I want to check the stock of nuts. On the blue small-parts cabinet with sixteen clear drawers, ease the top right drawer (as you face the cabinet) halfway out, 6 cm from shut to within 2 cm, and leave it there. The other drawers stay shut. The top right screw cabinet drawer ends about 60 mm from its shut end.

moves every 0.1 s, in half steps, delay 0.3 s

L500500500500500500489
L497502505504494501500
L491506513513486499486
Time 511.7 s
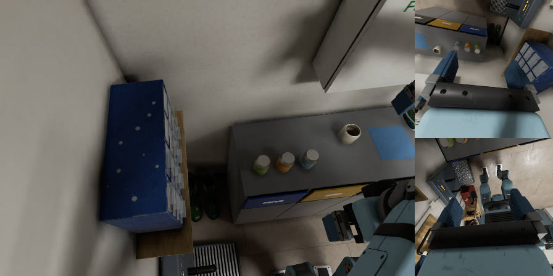C563 R620617330500600500599500511094e717596323 L563607264500600500401500489094e500581189

L483512525518480498500
L473516535523476499490
L471518543524472500500
L468518546524472500489
L467518548524472500500
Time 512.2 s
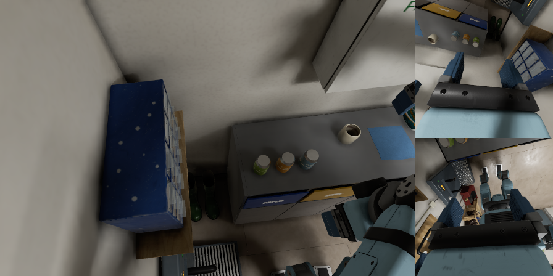C563 R620617330500600500599500511094e717596323 L559609269500599513403503475063e498585187

L466520549526472501489
L463522550526472501500e495510497
L462522552526470501489
L462522552526470501500
L463522550524472500500
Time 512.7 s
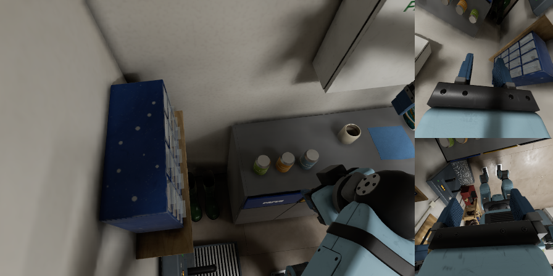C563 R620617330500600500599500511094e717596323 L550615283493594535414512451041e495589187

L462520549523472501500
L462518549525472503500
L463518547525470503500
L462518544525470503500
L462518544525472503500
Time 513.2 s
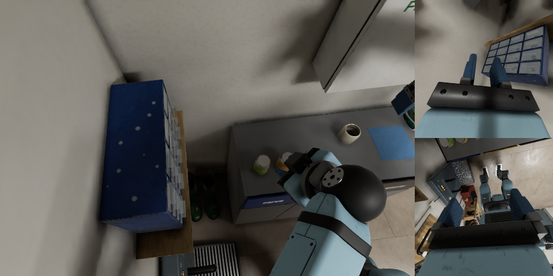C563 R620617330500600500599500511094e717596323 L539620297481583552430525434030e495589188

L461520546525472503500
L458518547525470503500
L458518547525470503500
L459518545525470503500
L459516545525472503500
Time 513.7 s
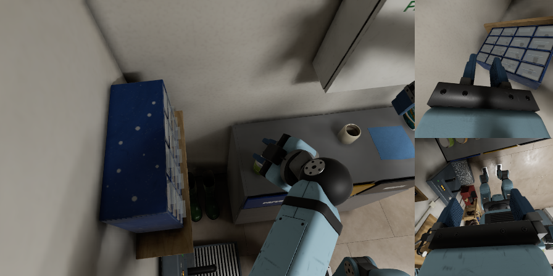C563 R620617330500600500599500511094e717596323 L528626309463569562449541424030e496585194

L459516545524472504500
L459518545524470504500
L459518545524470504500
L461516543525472505500
L462516542525472505500
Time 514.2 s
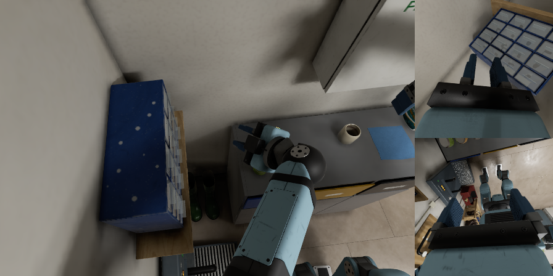C563 R620617330500600500599500511094e717596323 L517631322443553563470557424030e497581207

L460516540524472504500
L458520539524472504500
L458520539525472505500
L460520540525472505500
L462518542524472504500
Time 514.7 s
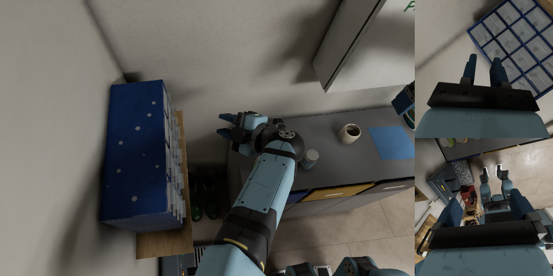C563 R620617330500600500599500511094e717596323 L505635333425537555487574434030e498580225

L462518542524474504500
L461518539525474505500
L461516539525472505500
L460516540525472505500
L462516542524474507500
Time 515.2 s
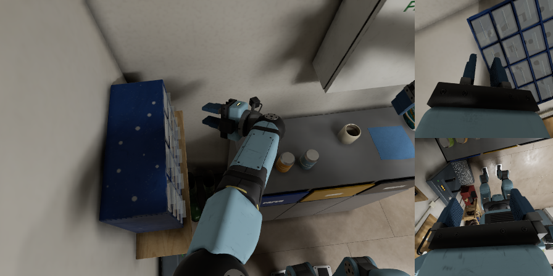C563 R620617330500600500599500511094e717596323 L494641345411521540499587451030e502583245

L461518539524474507500
L463516536527474507500
L466516532527476507500
L469514527527476507500
L476512520527476507500
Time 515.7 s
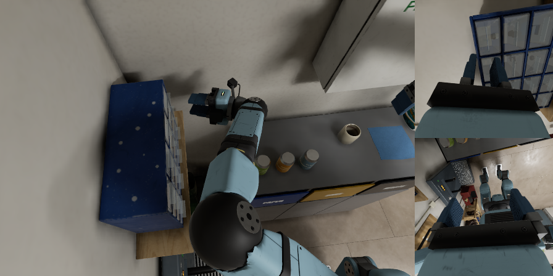C563 R620617331500600500599500511094e717596323 L483645356402508518503597475030e507590264

L484508516523480506500
L490504510517484504500
L494502505511490502500
L499500502e499510504
hold
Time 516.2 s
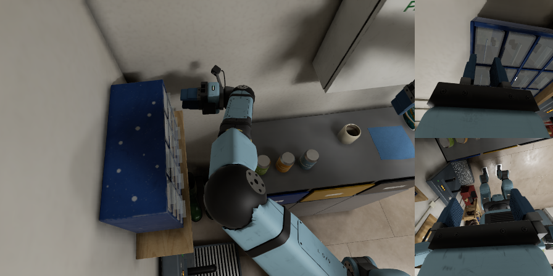C563 R620617331500600500599500511094e717596323 L477648361400501498501600498030e511598276

hold
L497500501
L489502502
L479502502
L469504503500502500500
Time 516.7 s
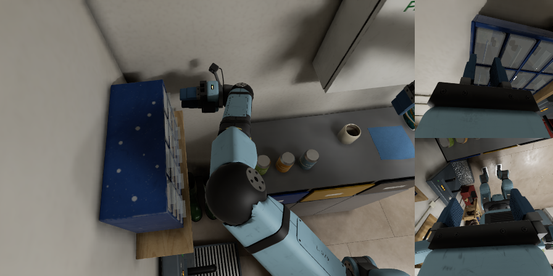C563 R620617330500600500599500511094e717596323 L477648362400500497500600500030e511599276

L466504501
L470502498
L477500499
L484500499
L491500499
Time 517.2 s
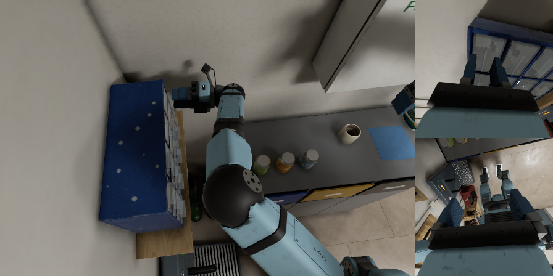C563 R620617330500600500599500511094e717596323 L469649362400500498500600500030e510601275

hold
hold
L500500500502500501471
hold
hold
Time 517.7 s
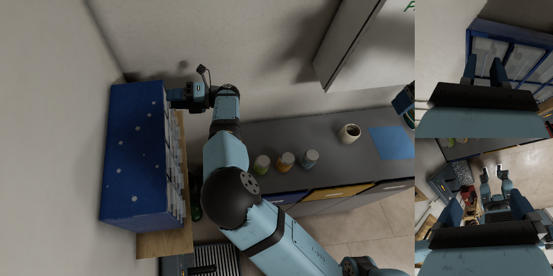C563 R620617330500600500599500511094e717596323 L466649362400500498500600500030e509601275

hold
L503498499500500500500
L510498500
L520498502
L532500503e505500506
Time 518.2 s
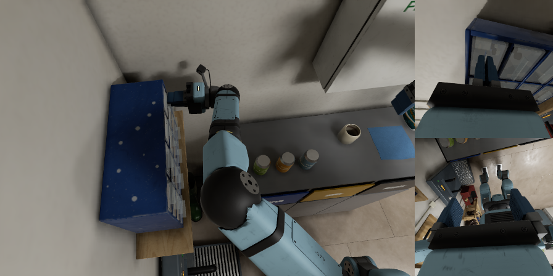C563 R620617330500600500599500511094e717596323 L467649362400500498500600500003e509601275

L539500503
L541500504
L538500504
L534498504
L525498503
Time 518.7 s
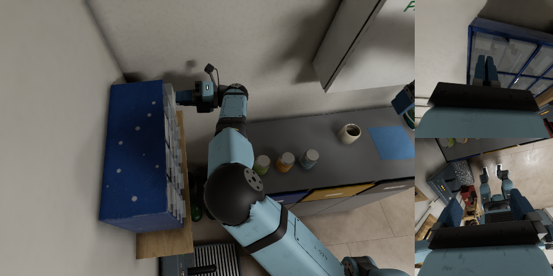C563 R620617331500600500599500511094e717596323 L475649363400500498500600500003e511600277

L518498502
L511498502
hold
hold
L500498500500500500537
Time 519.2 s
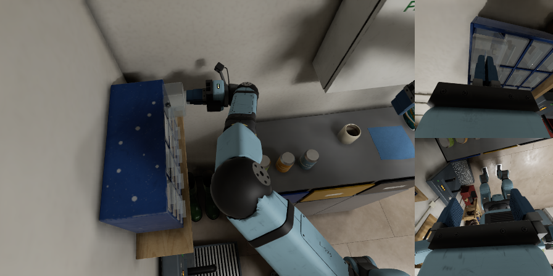C563 R620617330500600500599500511094e717596323 L481649363400500498500600500003e514599279

hold
hold
hold
L503502499
L513502502
L529500503e505502506
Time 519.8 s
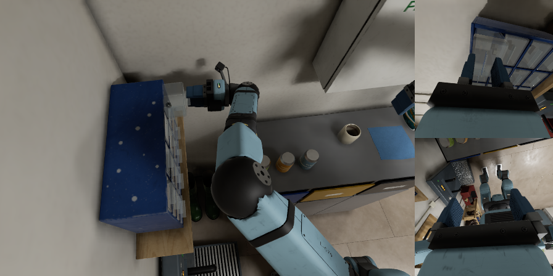C563 R620617330500600500599500511094e717596323 L481649363400500498500600500040e514599279

L548498497
L558500486
L559498482
L552500485
L537502489
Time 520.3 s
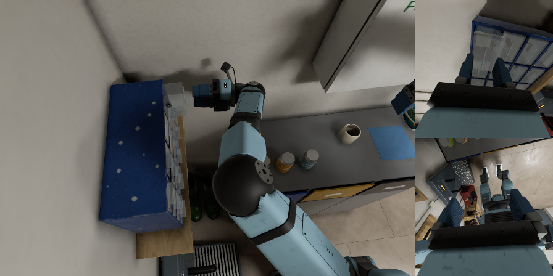C563 R620617331500600500599500511094e717596323 L489649363400500498500600500040e516598280

L522502493
L509500497
hold
hold
hold
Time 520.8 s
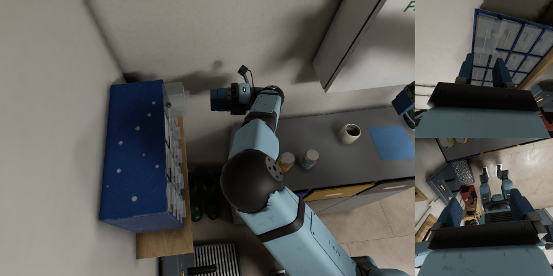C563 R620617330500600500599500511094e717596323 L500649360400500498500600500040e518596281

L500500500
hold
hold
hold
hold
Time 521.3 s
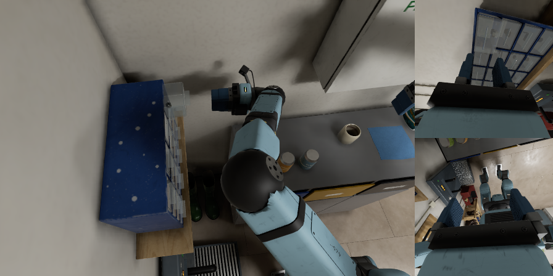C563 R620617330500600500599500511094e717596323 L500649360400500498500600500040e518596281

hold
hold
hold
hold
hold
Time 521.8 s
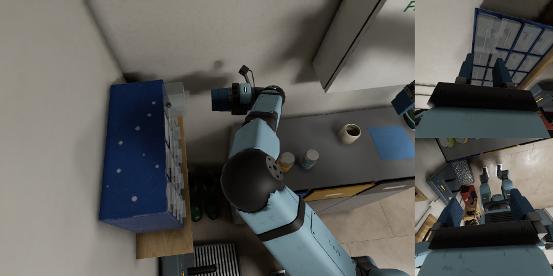C563 R620617330500600500599500511094e717596323 L500649360400500498500600500040e518596281

done
